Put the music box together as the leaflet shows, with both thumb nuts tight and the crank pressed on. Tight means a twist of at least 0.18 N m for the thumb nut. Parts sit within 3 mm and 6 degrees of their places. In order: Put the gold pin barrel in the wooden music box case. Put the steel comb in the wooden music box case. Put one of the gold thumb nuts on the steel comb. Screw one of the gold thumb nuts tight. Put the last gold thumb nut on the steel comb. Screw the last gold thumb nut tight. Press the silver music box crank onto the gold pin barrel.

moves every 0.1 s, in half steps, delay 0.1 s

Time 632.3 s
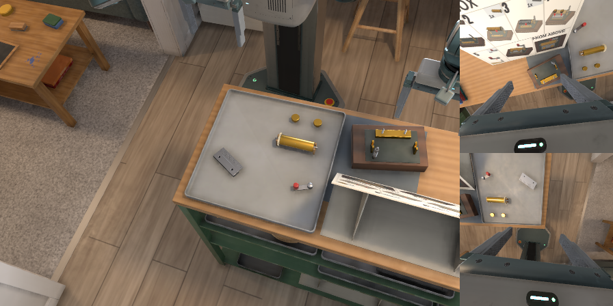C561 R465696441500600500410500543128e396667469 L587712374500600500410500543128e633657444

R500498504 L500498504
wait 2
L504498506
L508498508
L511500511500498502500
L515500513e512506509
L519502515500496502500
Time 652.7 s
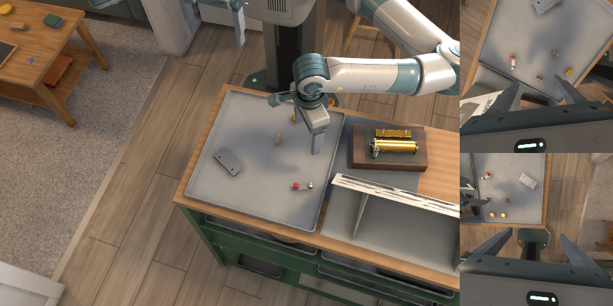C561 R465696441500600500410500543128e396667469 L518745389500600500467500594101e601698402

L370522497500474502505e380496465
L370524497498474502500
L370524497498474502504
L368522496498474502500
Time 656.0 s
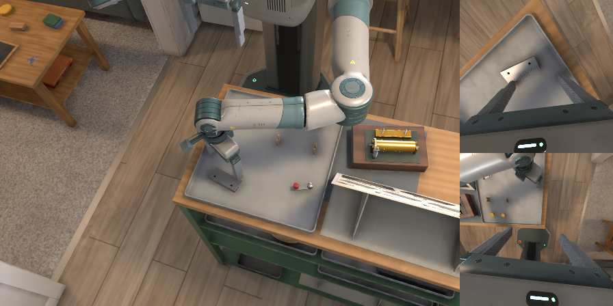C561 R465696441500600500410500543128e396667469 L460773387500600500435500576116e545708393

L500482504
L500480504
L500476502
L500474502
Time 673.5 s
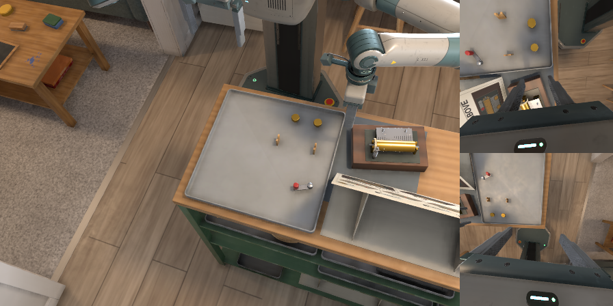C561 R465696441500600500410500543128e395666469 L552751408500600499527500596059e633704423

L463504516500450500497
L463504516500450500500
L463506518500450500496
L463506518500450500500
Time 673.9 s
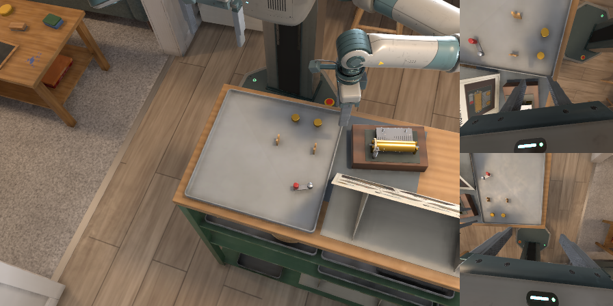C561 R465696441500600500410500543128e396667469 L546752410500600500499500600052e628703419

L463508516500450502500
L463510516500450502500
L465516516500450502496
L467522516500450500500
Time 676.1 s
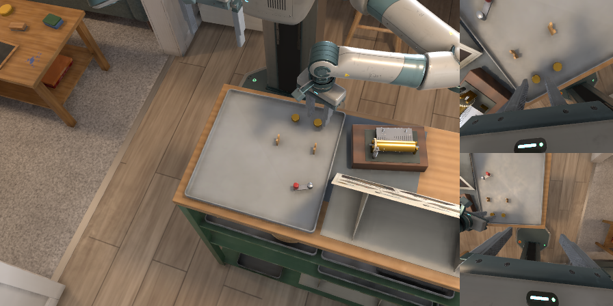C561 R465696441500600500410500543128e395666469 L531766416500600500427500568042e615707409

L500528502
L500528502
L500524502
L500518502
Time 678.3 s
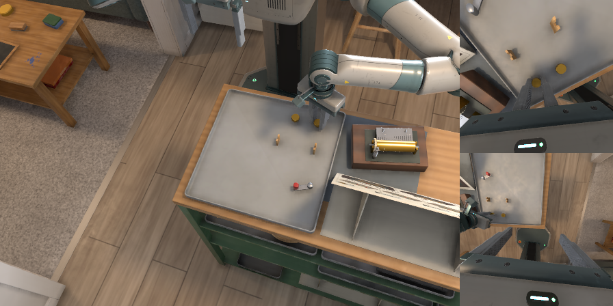C561 R465696441500600500410500543128e395666469 L532773416500600500427500568024e616711409

hold
L500494502500498500500
L500490502500494500500
L500482502500486500500
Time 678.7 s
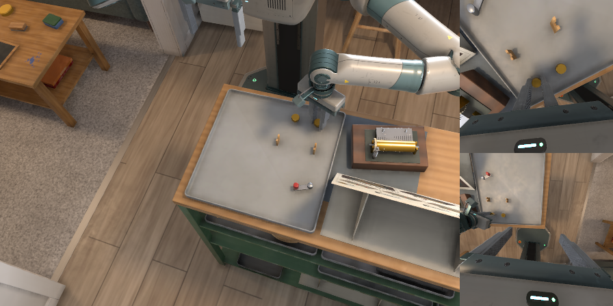C561 R465696441500600500410500543128e395666469 L532773416500600500427500568024e616711409

L502474500500478500500
L506468500500468498500
L512464497500462498500
L514462497500456500500
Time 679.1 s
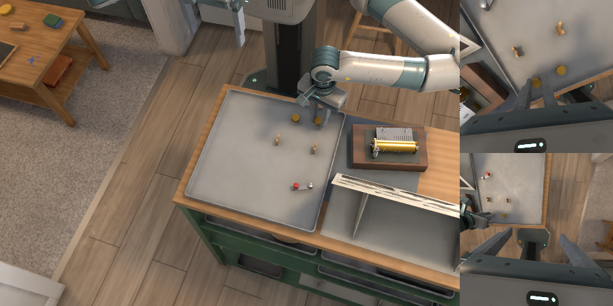C561 R465696441500600500410500543128e395666469 L532769416500600500419500558024e616710409

L516462495500454500500
L518462495500452500500
L520462493500452500500
L520462495500450500500
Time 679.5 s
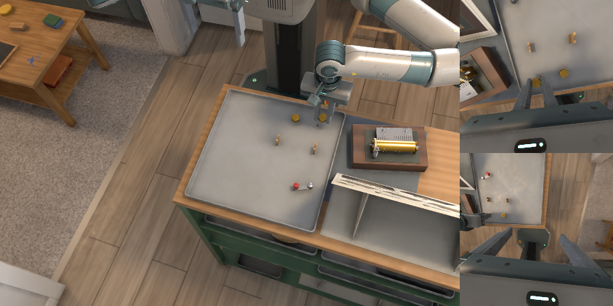C561 R465696441500600500410500543128e395666469 L535764415500600500407500536024e618707411

L520462495500450500500
L520462495500450498500
L520464493500450498500
L522468493500450498500
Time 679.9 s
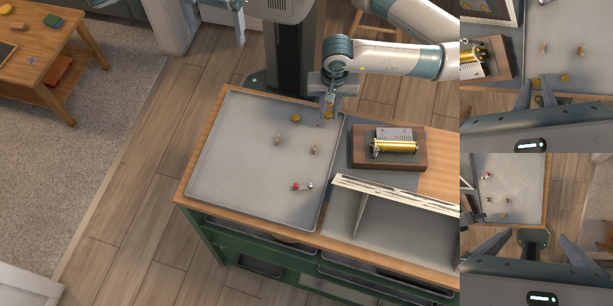C561 R465696441500600500410500543128e395666469 L538758413500600500400500509024e622705413

L527472492500450500500
L533478490500452500500
L537484488500452500500
L539488486500452500500
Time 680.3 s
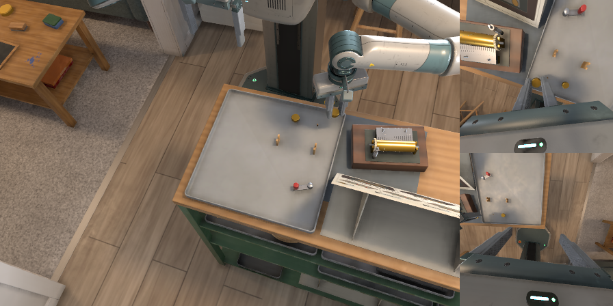C561 R465696441500600500410500543128e395666469 L543754412500600500402500481024e625703416

L539488486498450500500
L539488486498450500500
L539490486498450500500
L539490486500450500500
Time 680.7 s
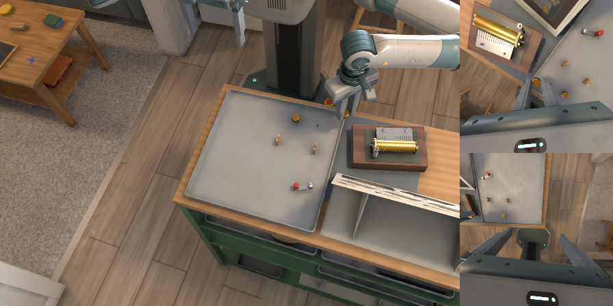C561 R465696441500600500410500543128e395666469 L549752409500600500411500455024e630703421

L539492486500450498500
L539490486500450498500
L539492486500450498500
L539490486498452500500
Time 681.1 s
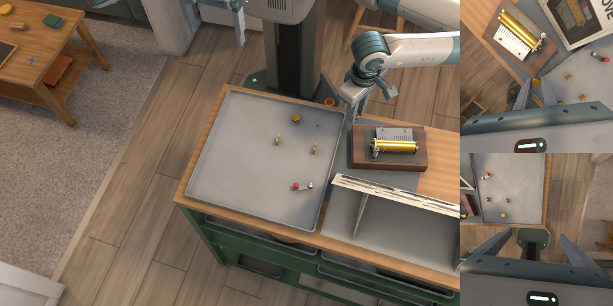C561 R465696441500600500410500543128e395666469 L555751406500600500426501432024e635703425

L541490486498450500500
L541490486498450500500
L539492484500450500500
L539492486500452500500
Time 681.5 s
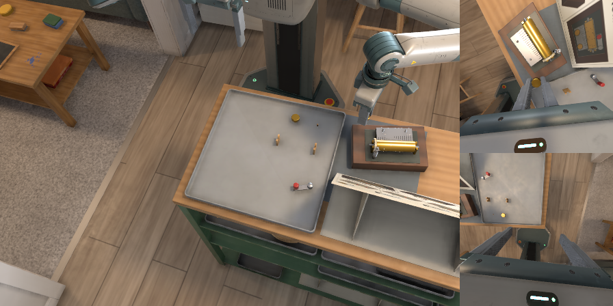C561 R465696441500600500410500543128e395666469 L562750404500600500448500415024e639703430

L539492486500452500500
L537494486500450500500
L535496488500450500500
L531502488500450498500
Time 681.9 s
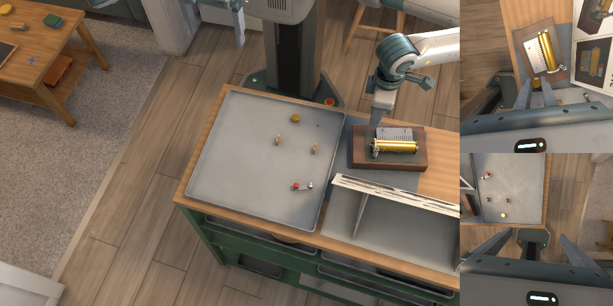C561 R465696441500600500410500543128e395666469 L567750401500600501469500405024e643704434

L527506490498452498500
L523510491498456498500
L518512493498462500500
L514512495500472500500
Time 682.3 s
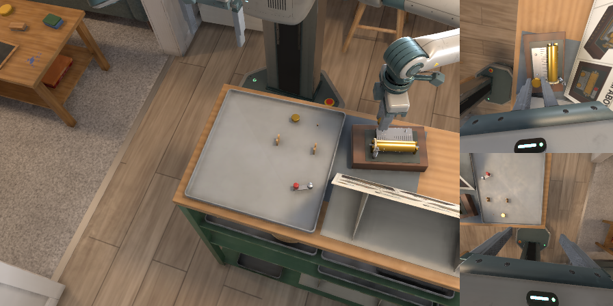C561 R465696441500600500410500543128e395666469 L573751399500600500498500400024e645704437

L508512498500480500500
L504510500
hold
L500502502
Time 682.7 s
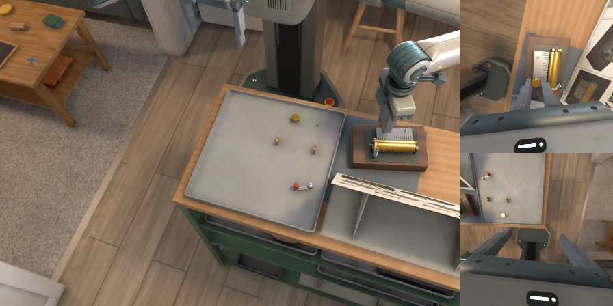C561 R465696441500600500410500543128e395666469 L574753398500600500509500400024e646705439

hold
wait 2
L500500502
hold
L500502502
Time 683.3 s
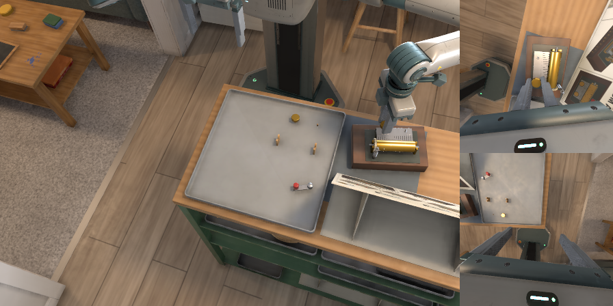C561 R465696441500600500410500543128e395666469 L574754398500600500509500400024e646705439

L500502504
L500504504
L500504504
L500504502
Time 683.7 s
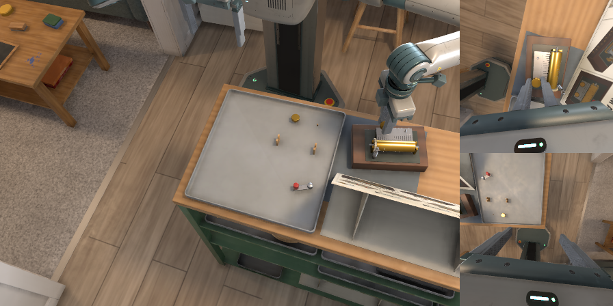C561 R465696441500600500410500543128e395666469 L574755398500600500509500400024e646705439

L500504502
hold
hold
hold
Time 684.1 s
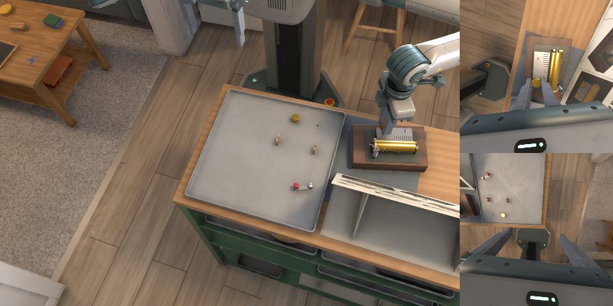C561 R465696441500600500410500543128e395666469 L574756398500600500509500400024e646705439

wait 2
L498500502500502500500
L498500502500520500500
L498500502500544500500
L498498504500578500500
L500496504500606500500
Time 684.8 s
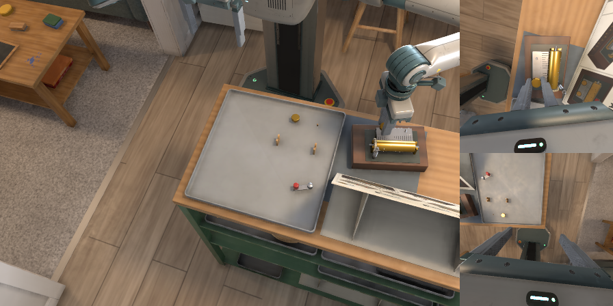C561 R465696441500600500410500543128e395666469 L574756398500600501501501400024e646705439

L500496504500624500500
L500496502500632500500
L500498502500636500500
L500498502500636500500e500494500
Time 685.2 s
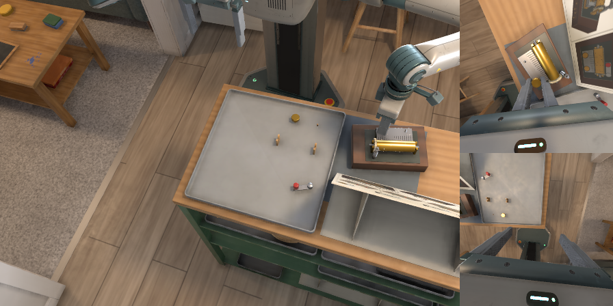C561 R465696441500600500410500543128e395666469 L574756398500600500442500418024e647705439

L500498502500636500500
L498498504500636500500
L498498504500638500500
L498498504500638500500
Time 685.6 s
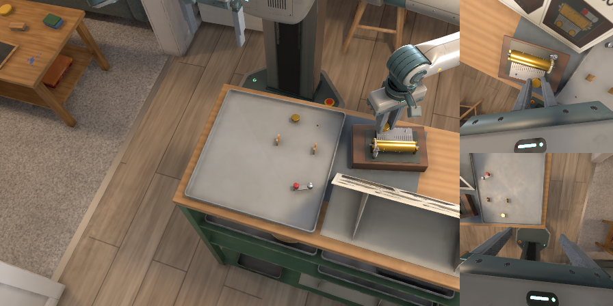C561 R465696441500600500410500544128e395666468 L574756398500600500402500479024e647705440

L500498502500638500500
L500498502500636500500
L500496502500638500500
L500496502500638500500
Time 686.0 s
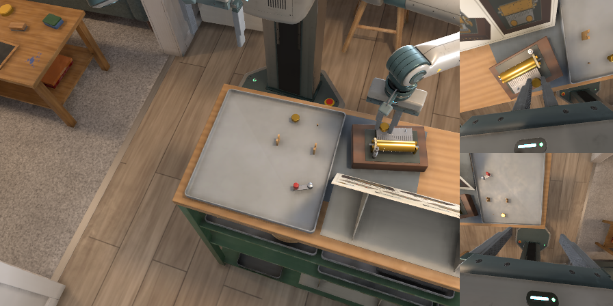C561 R465696441500600500410500543128e395666468 L574756398500600500415500552024e647705440

L500496502500638500500
L500496502500636500500
L500496502500636500500
L500496502500636500500
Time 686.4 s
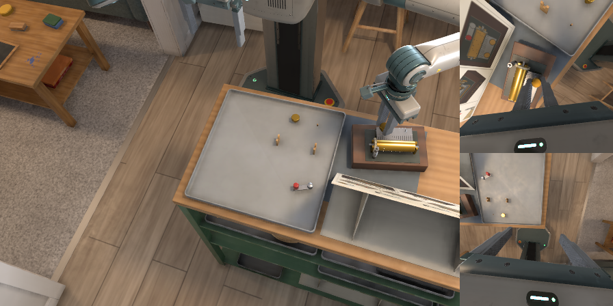C561 R465696441500600500410500543128e395666468 L574756398500600500474500597024e647705439

L500496502500638500500
L500496502500638500500
L500496502500638500500
L500496502500638500500
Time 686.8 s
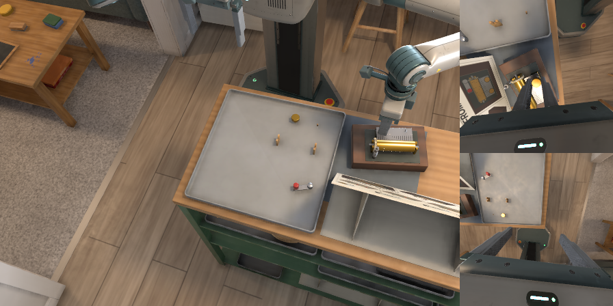C561 R465696441500600500410500543128e395666468 L574756398500600500547500588024e647705439

L500496502500638500500
L500496502500638500500
L500496502500636500500e500494500
Re504506500 L500496502500636500500
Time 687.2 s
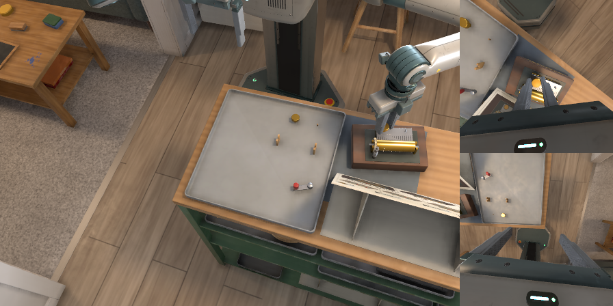C561 R465696441500600500410500543128e395666468 L574756398500600500595500531024e647706439

L500496502500636500500e500494500
Re504508500 L500496502500634500500
L500496502500616500500e500492500
L500496502500594500500
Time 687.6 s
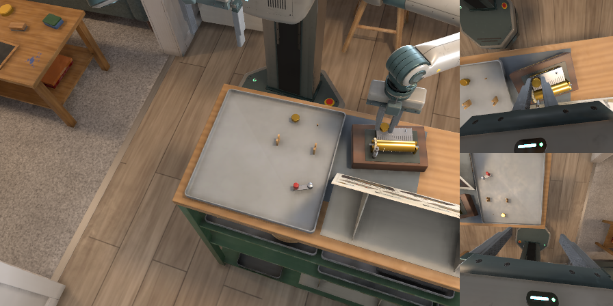C561 R465696441500600500410500543128e395666469 L574756398500600500591500459024e647705439

L500496502500560500500
hold
hold
hold
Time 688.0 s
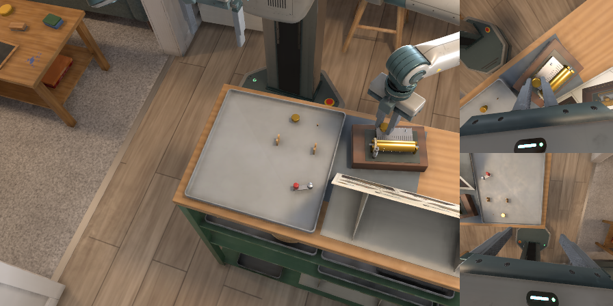C561 R465696441500600500410500544128e395666468 L574756398500600500567500425024e647705440

hold
hold
L500496502500500500514
L500496502500500500510
hold
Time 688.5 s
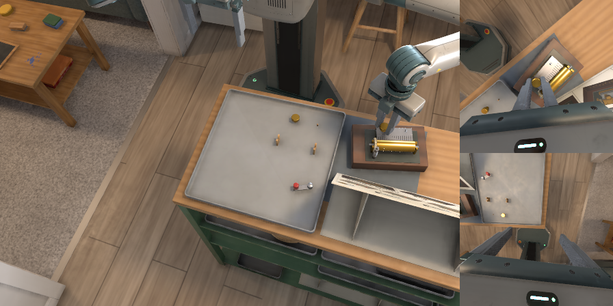C561 R465696441500600500410500543128e395666468 L574756398500600500565500424033e647705440

hold
L498498504500488500500
L498498504500468500500
L498498504500438500500
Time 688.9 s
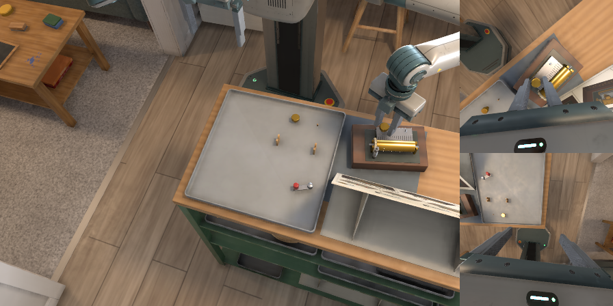C561 R466696441500600500410500543128e395666468 L575756398500600500565500424034e647705440

L500498502500408500500
L500498502500384500500
L500498502500370500500
L498498504500366500500
